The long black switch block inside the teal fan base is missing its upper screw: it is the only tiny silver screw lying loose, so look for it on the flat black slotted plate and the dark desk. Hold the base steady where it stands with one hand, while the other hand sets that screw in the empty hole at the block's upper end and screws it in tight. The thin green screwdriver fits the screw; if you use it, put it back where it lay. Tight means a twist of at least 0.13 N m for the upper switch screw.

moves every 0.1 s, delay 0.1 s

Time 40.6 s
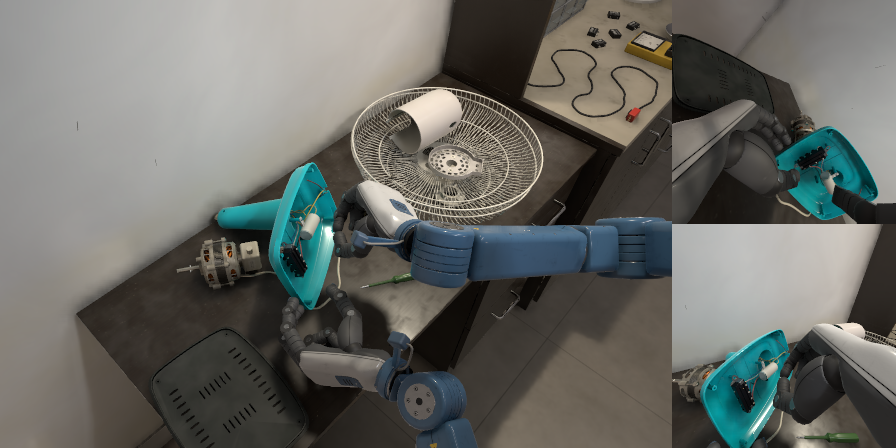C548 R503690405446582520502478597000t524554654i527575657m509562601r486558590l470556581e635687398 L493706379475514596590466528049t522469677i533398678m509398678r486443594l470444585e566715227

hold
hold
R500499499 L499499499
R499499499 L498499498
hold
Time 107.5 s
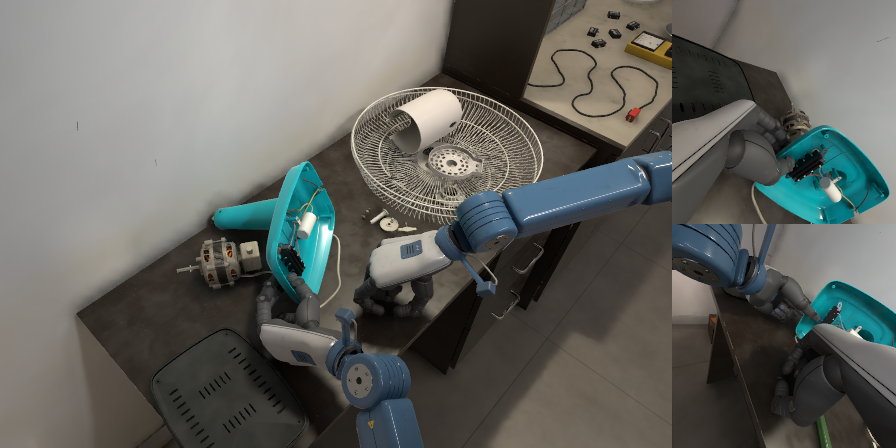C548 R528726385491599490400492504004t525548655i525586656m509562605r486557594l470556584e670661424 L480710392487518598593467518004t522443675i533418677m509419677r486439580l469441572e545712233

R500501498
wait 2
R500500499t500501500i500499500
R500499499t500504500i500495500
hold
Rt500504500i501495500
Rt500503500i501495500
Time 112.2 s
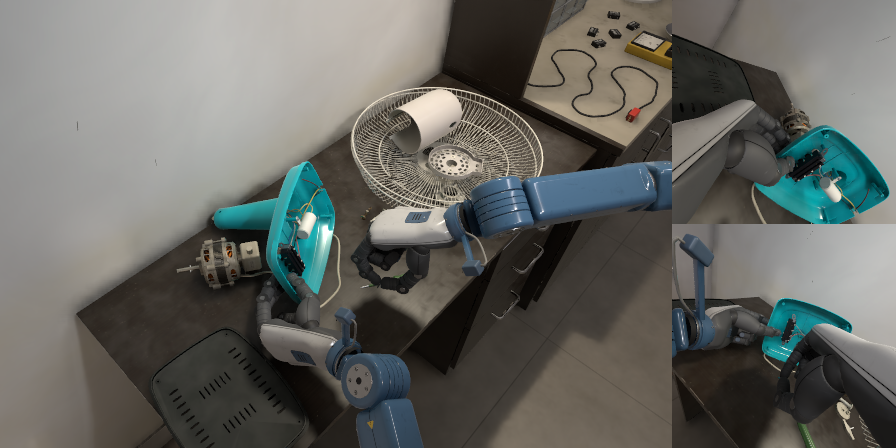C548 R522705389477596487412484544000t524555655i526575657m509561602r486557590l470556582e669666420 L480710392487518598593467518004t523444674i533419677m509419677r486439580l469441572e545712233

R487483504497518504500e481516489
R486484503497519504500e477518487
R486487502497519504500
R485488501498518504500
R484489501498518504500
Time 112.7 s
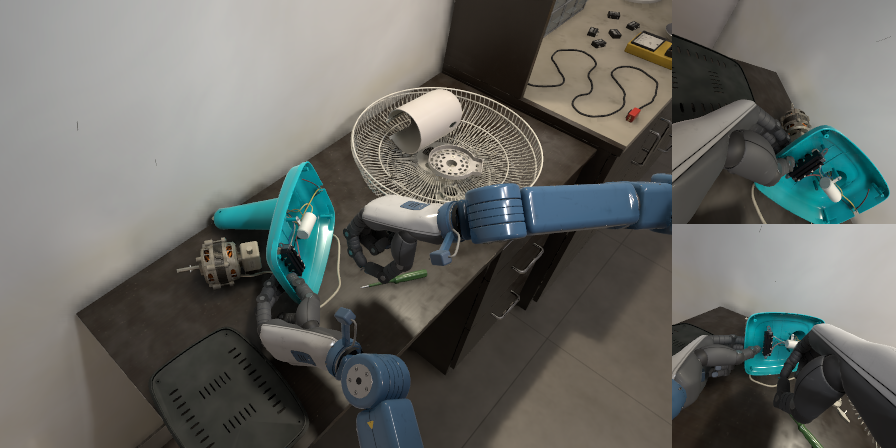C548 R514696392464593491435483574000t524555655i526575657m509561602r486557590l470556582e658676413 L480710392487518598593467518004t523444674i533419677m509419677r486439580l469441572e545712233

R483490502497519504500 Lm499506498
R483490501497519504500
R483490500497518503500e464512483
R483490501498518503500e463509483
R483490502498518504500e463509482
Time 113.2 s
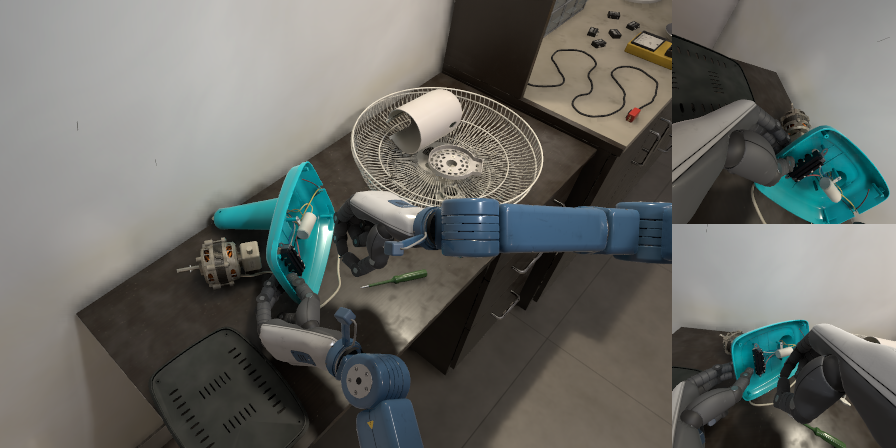C548 R504691394456590498465485593000t524555655i526575657m509561602r486557590l470556582e641684403 L479710392487518598593467518004t523444674i533419677m508419677r486439580l469441572e545712233

R483490501497519504500e462508480
R483489501497519504500 L501499500
R483489501497519504500
R481493502498518503500
R473503504498514502500
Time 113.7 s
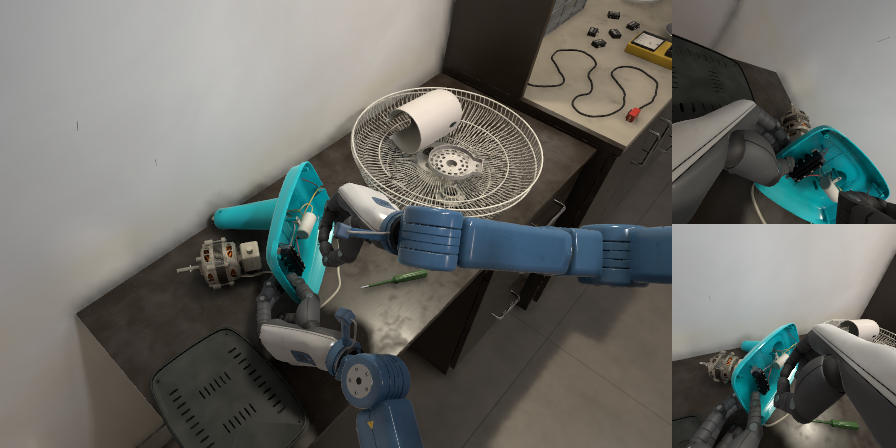C548 R494686396450586508499490600000t524555655i526575657m509561602r486557590l470556582e622687392 L479710392487518598593467518004t523444674i533419677m508419677r486439580l469441572e545712233

R467513506499509502500e469497486
R477512505
hold
hold
hold
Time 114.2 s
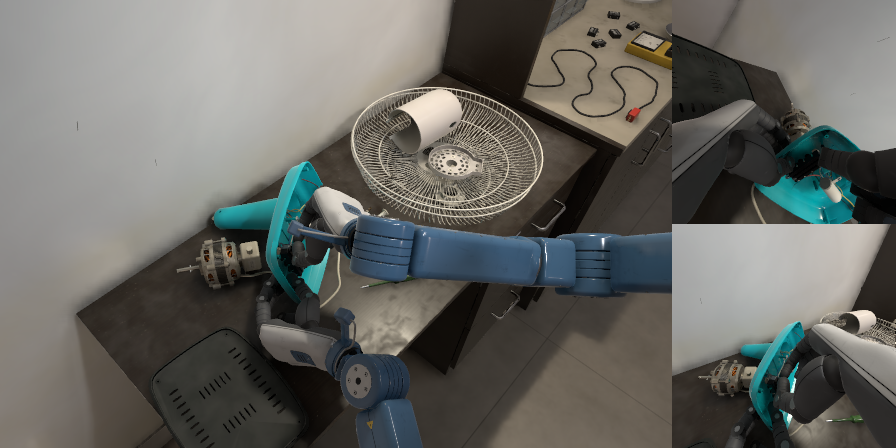C548 R485690399449586511507491599000t524555655i526575657m509561602r486557590l470556582e614686388 L479710392487518598593467518004t523444674i533419677m508419677r486439580l469441572e545712233

hold
R500499499500501500500
hold
R498501501500500500500
R493506504
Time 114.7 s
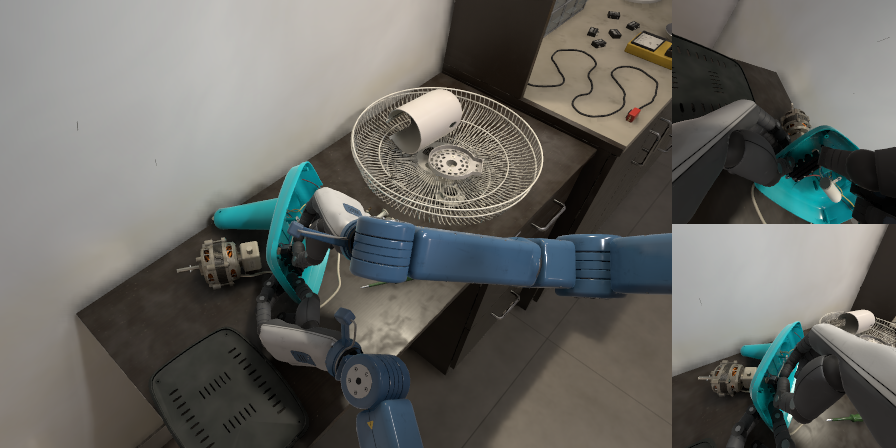C548 R484690398449585512508491599000t524555655i526575657m509561602r486557590l470556582e613687387 L479710392487518598593467518004t523444674i533419677m508419677r486439580l469441572e545712233

R491507505
R493506504
R496503503
R497502502
hold
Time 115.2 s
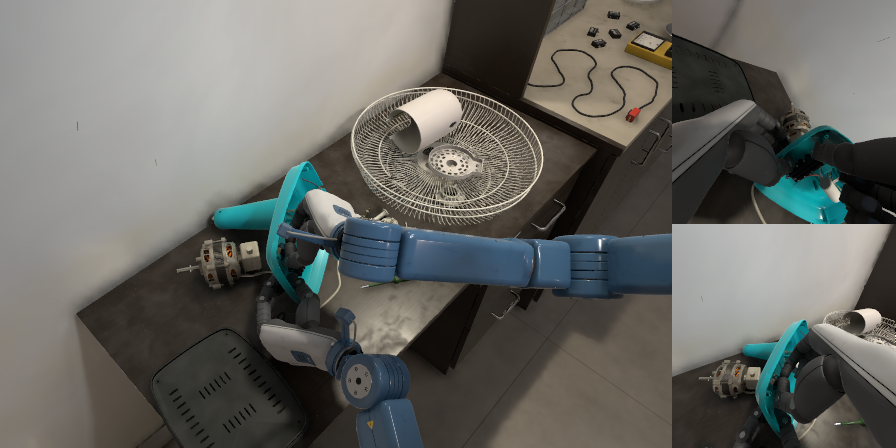C548 R480694401450586511508491599000t524555655i526575657m509561602r486557590l470556582e612686387 L479710392487518598593467518004t523444674i533419677m508419677r486439580l469441572e545712233

hold
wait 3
R502499500
hold
hold
hold
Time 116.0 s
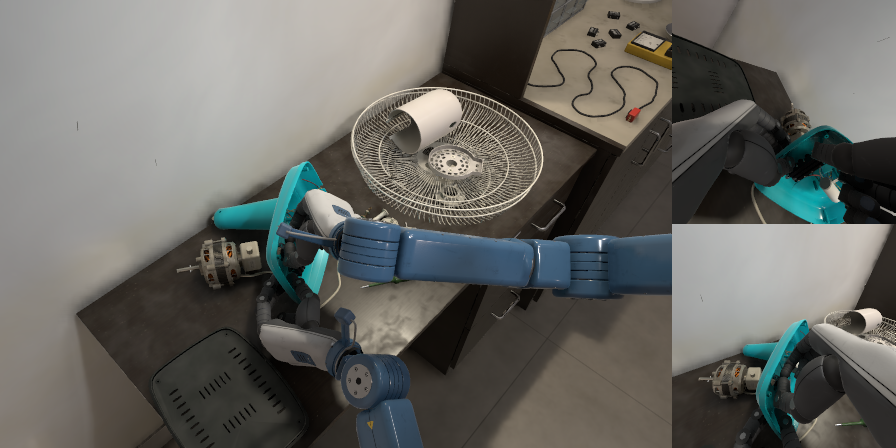C548 R481694401449585511508491599000t524555655i526575657m509561602r486557590l470556582e612686387 L479710392487518598593467518004t523444674i533419677m508419677r486439580l469441572e545712233

R501500500
R500501501
R500501501
hold
hold
R501499500 Lt501491498m500506497
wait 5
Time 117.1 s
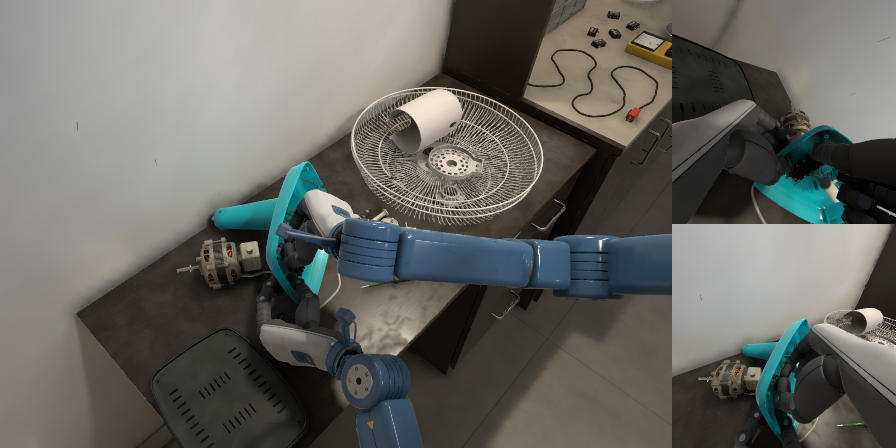C548 R480694401449586511508491599000t524555655i526575657m509561602r486557590l470556582e612686387 L479710392487518598593467518004t523444675i533419677m509419677r486439580l469441572e545712233

R500499499
R499500499
hold
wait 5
R500498500
hold
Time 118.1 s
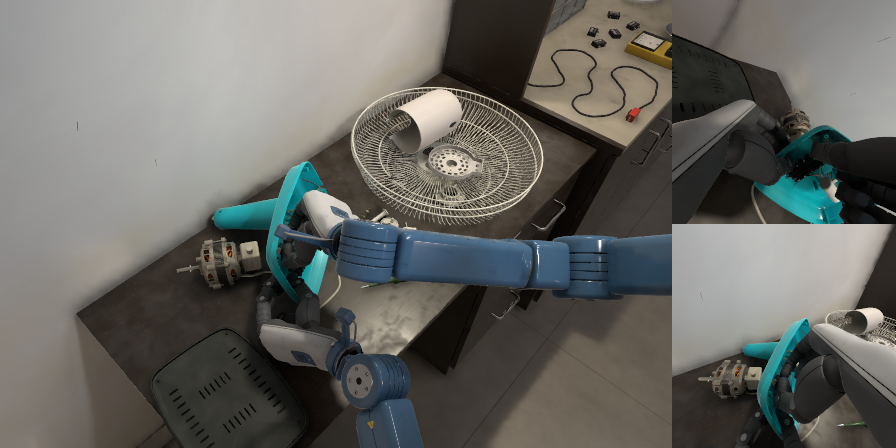C548 R480695401449586511508491599000t524555655i526575657m509561602r486557590l470556582e612686386 L479710392487518598593467518004t523444675i533419677m509419677r486439580l469441572e545712233

hold
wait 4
R500499499
R499499499
hold
hold
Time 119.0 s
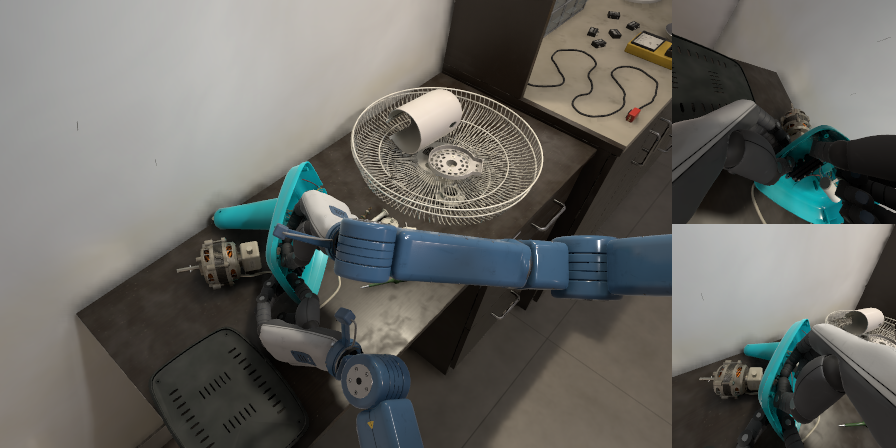C548 R479695401449586511508491599000t524555655i526575657m509561602r486557590l470556582e611686386 L479710392487518598593467518004t523444675i533419677m509419677r486439580l469441572e545712233

hold
hold
hold
R500499500
hold
hold
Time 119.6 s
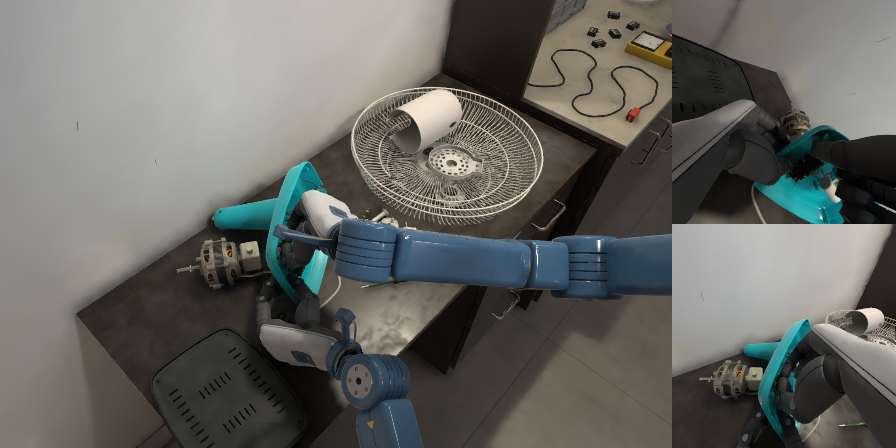C548 R479695401449585511508491599000t524555655i526575657m509561602r486557590l470556582e611686386 L479710392487518598593467518004t523443675i533418677m509419677r486439580l469441572e545712233

R500498500
hold
hold
hold
hold
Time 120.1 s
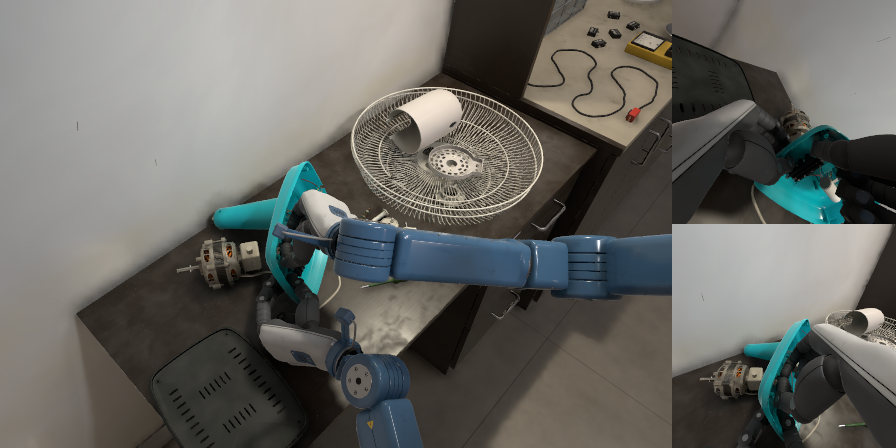C548 R479694401449586511508491599000t524555655i526575657m509561602r486557590l470556582e611686386 L479710392487518598593467518004t523443675i533418677m509419677r486439580l469441572e545712233

hold
R500498500
R500497500
hold
hold
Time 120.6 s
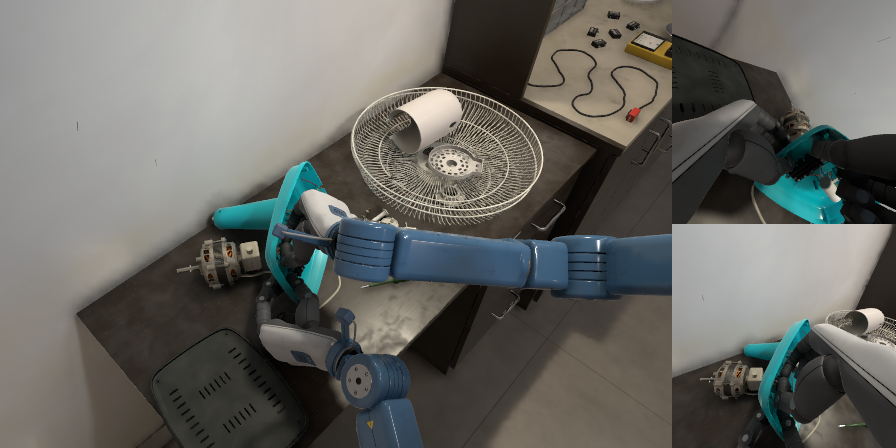C548 R479694401449585511508491599000t524555655i526575657m509561602r486557590l470556582e611686386 L479710392487518598593467518004t523443675i533418677m509419677r486439580l469441572e545712233

hold
R500498500
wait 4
R500498499
hold
R500497499
hold
R499498500
hold
hold
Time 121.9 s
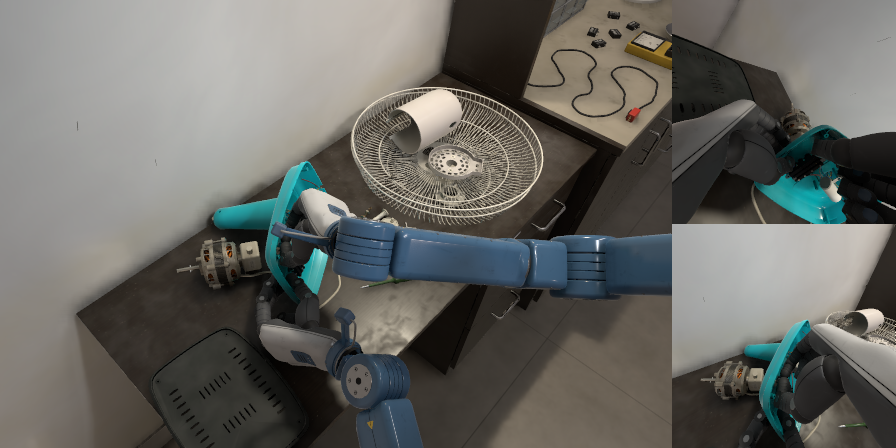C548 R479694401449586511508491599000t523555655i526575657m509561602r486557590l470556582e610686386 L479710392487518598593467518004t523443675i534418677m509418677r486439580l469441572e545712233

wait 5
Rt501501500i500499500 Lt500492497
Rt501500500i500499500
Rt500499500i500501500
hold
Rt500498500i500502500
Ri500502500
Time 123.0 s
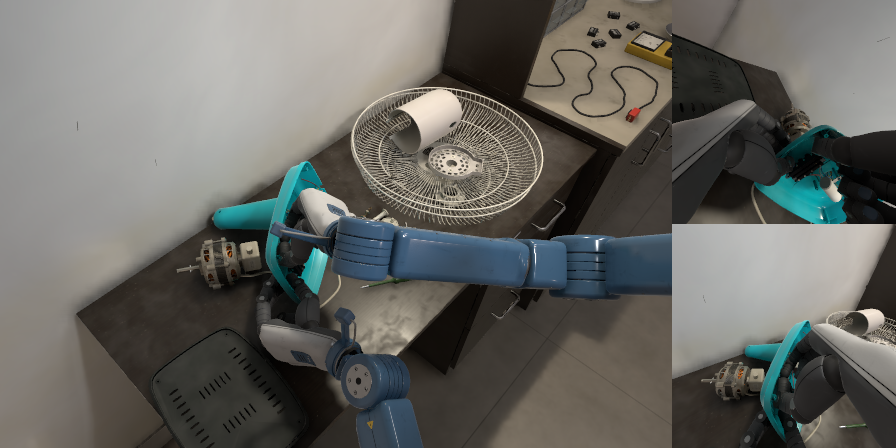C548 R478694401449585511508491599000t524554655i527575657m509561602r486557590l470556582e610686386 L479710392487518598593467518004t522443675i533418677m509419677r486439580l469441572e545712233

Rt500495500i499506500
Rt500495500i499508500m500500502r500500502l500500502
Rt501497500m500500503r500500503
hold
Rl501500501
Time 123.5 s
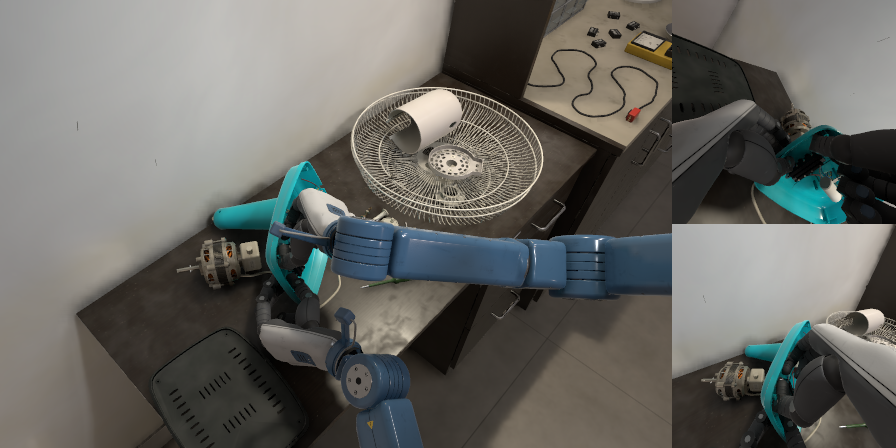C548 R478694401449586511508491599003t525549655i526584657m509561605r486557593l470556584e610686386 L479710392487518598593467518004t522443675i533418677m509419677r486439580l469441572e545712233

Rl501500501
Rm500500501r500500501
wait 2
R504498499
R507496498e503499504
R514494497e508500506
R522491495500500501500
R529488494500499507500
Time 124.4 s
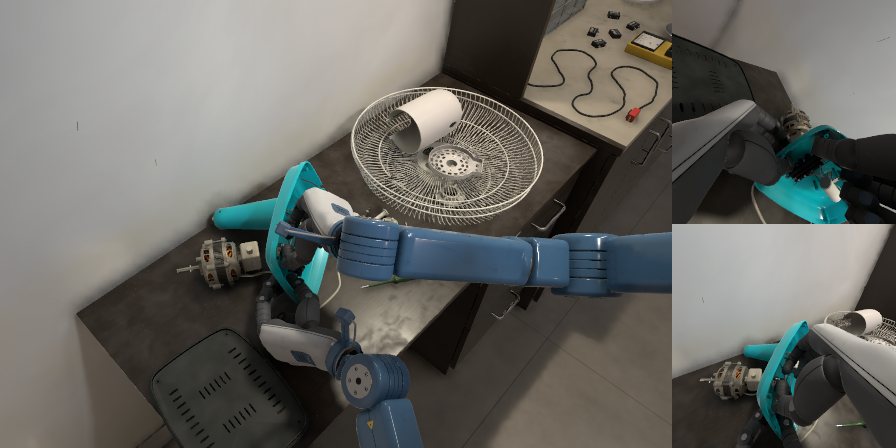C548 R482692400449585512508491599003t525549655i526584657m509561605r486557594l470556584e614687388 L479710392487518598593467518004t522443675i533418677m509419677r486439580l469441572e545712233

R534487494500498514500
R537486494499497517500e554517504
R538486494499497517500e556514503
R539487496499498518500e560512502
R541489498499498518500
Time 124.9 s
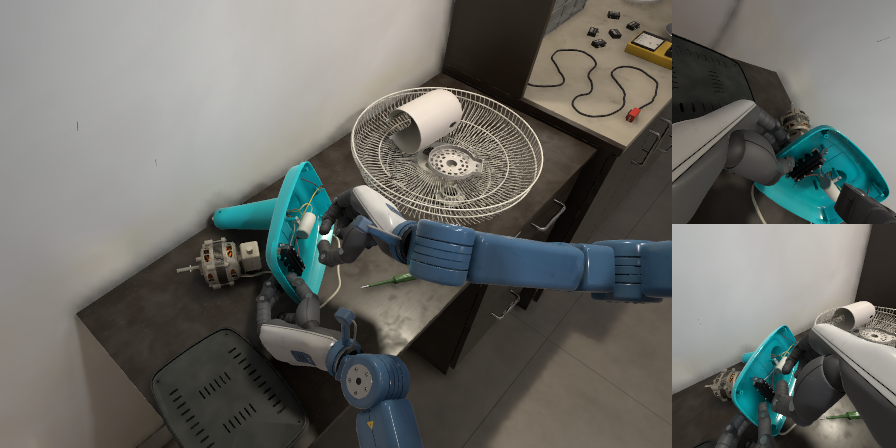C548 R498685398431572509506494600003t525549655i526584657m509561605r486557594l470556584e635693390 L479710392487518598593467518004t522443675i533418677m509419677r486439580l469441572e545712233

R545489501500497518500
R548490503500497518500e577500499
R549491505499498518500e579494497
R548492504499498518500e578490494
R547492504500498518500e577486490
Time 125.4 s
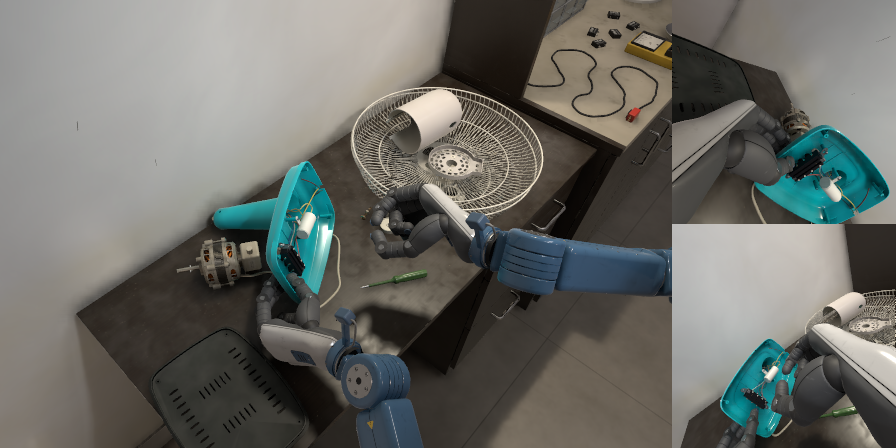C548 R523677399410544504503498600003t525549655i526584657m509561605r486557594l470556584e682694389 L480710392487518598593467518004t522443675i533418677m509419677r486439580l469441572e545712233

R547492504500498518500e574484486
R545492504500498518500e569481484
R543493503500498517500e562478485
R541492502500498517500e555480480
R540492502500498516500
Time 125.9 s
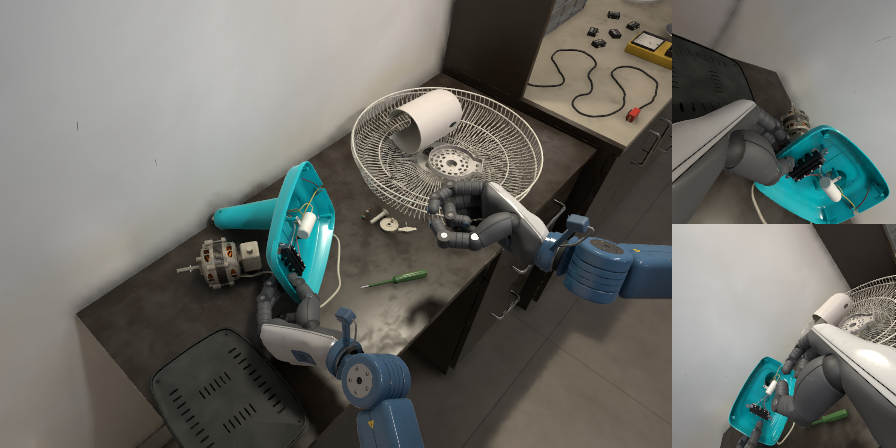C548 R546672402401515499499499600003t525549655i526584657m509561605r486557594l470556584e717683382 L480710392487518598593467518004t522443675i533418677m509419677r486439580l469441572e545712234

R531495501500498512500
R516498500500499507500
hold
hold
hold
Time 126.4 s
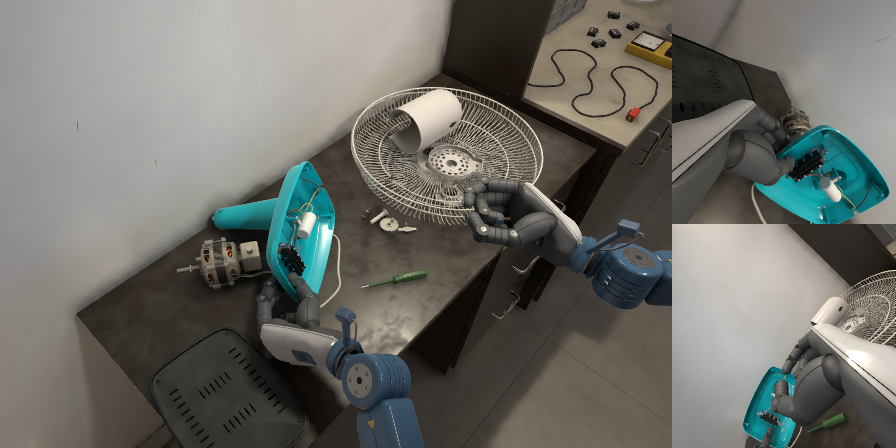C548 R556669403400500497497500600003t525549655i526584657m509561605r486557594l470556584e726681374 L480710392487518598593467518004t522443675i533418677m509419677r486439580l469441572e545712234

hold
hold
Rt500497504i500503503m499500504
Rt499481516i497524518m498506528
Rt500458522i499546522m497535559
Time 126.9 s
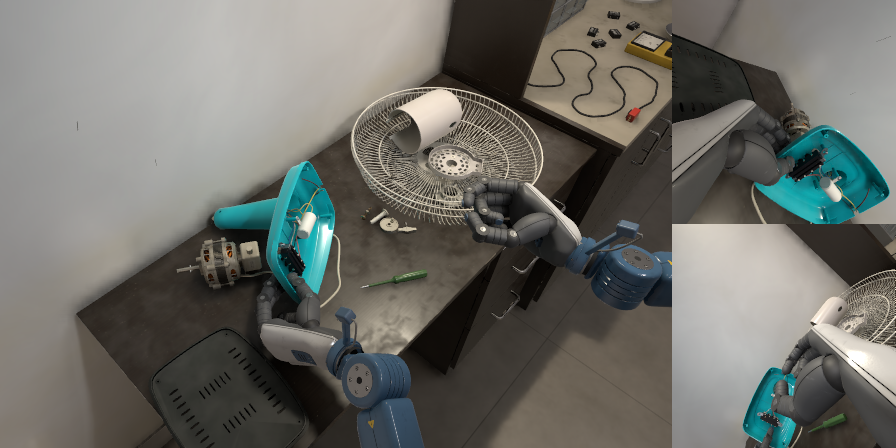C548 R556669403400500497497500600005t525547658i526586659m509561608r486557594l470556584e727681374 L480710392487518598593467518004t522443675i533418677m509419677r486439580l469441572e545712234

Rt498445515i506554514m499566564
Rt499457504i508538502m499580541
Rt498476498i508514499m502548513
Rt498491498i504506499m502526501
Rt499496499
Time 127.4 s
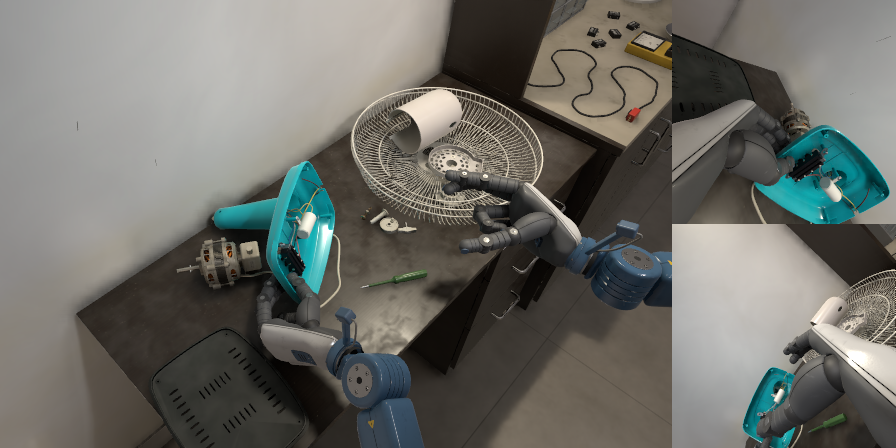C548 R556669403400500497497500600136t522486676i532645678m507641678r486557594l470556584e726681374 L480710392487518598593467518004t522443675i533418677m509419677r486439580l469441572e545712234

Ri501503499
hold
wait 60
Rt500508501i500498500m500498499 Lt501495498i499504499m500504498
Rt500511501i500494500m500494499 Lt500499500i500501500m500501500
Rt500513501i500492500m500491500 L501499499t500501500i500499500m500499500
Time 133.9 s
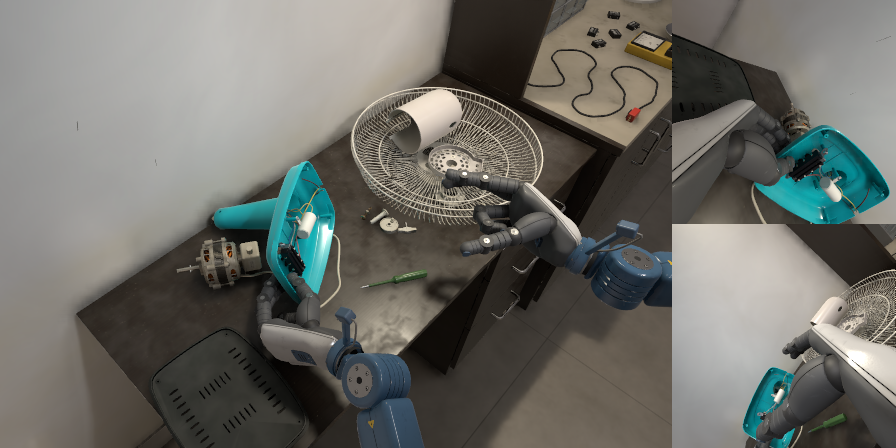C548 R556669403400500497497500600131t522491676i533642679m508646678r486557594l470556584e726681374 L480710392487518598593467518004t522444675i533418678m509418677r486439580l469441572e545712234

Rt499511500i500493499m500490500
Rt499511500i500492499m500490500 Lt500501500i500499500m500499500
Rt500511500i500491500m500489500 Lt500501500i500499500m500499500
Rt500511500i501490500m501489500 Lt500504500i500496500m500496500
Rt500511500i501490500m501489500 Lt500510501i500491500m500491500r500500504l500501502
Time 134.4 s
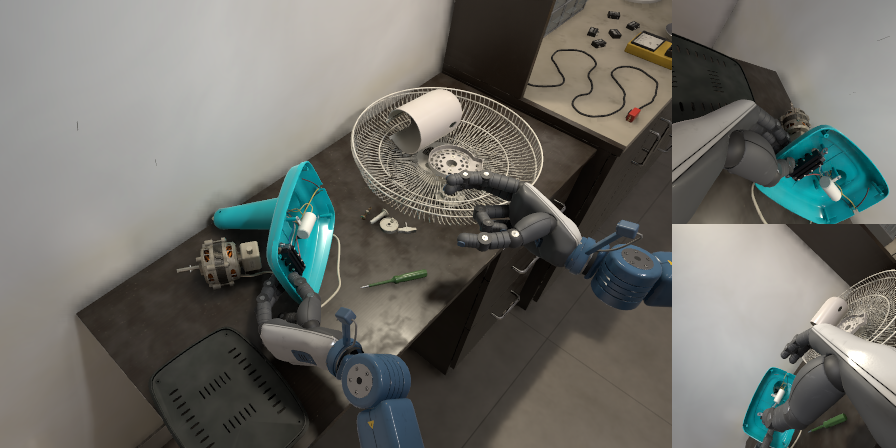C548 R556669403400500497497500600098t521509676i533628678m509629678r486557594l470556584e726681374 L480710392488518598593467518010t522446675i534416678m509416677r486439580l469441572e545712233

Rt500511500i500489500m500489500 Lt499515501i500489500m500488500r500501506l501503508
Rt500510500i500489500m500489500 Lt499516502i500488501m500488501r500505507l501502505
Rt500510500i500489500m500489500 Lt499516501i500488500m500489501r500503508l501502508
Rt500509500i500489500m500489500 Li500492500r499500505l501501506
Rt500508500i500489500m500489500 Lm500496500r499499505l501501506
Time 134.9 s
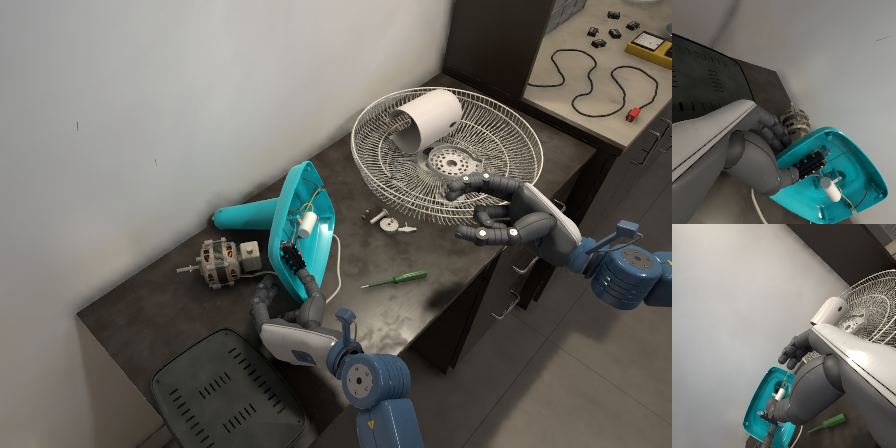C548 R556669403400500497497500600065t521525676i534611678m509612678r486557594l470556584e726681374 L480710392488518598593467518049t521468677i534398678m509398678r486442590l470444582e545712233

Rt500508500i500489500m500489500 Lr500500503
R500499499t500509500i500489500m500489500 Lm500499500l500500503
Rt500508500i500495500m500495500 Lr500501501
Rt500502500i500496500m500495500
Rt500498500i500499500m500500501
